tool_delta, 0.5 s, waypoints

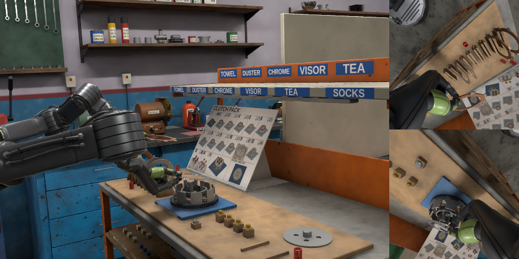R -63 286 1118, 84 2 55, -8 99 8, 0, tips 15 42 125, 17 54 126, 7 45 63, -10 43 56, -22 42 51. L -176 193 1281, 88 21 43, 16 -98 15, 0, tips 15 -40 124, 17 -53 126, 7 -45 62, -10 -43 55, -22 -42 51. Base. Camera 398, -1 14 99, 100 5 0

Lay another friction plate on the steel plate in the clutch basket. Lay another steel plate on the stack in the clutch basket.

R498500501t502512496i502489496m500499500r500499500l501500501 L502500500500500500500t502489496i502512495m500501501r500501500l501500501 B500500500
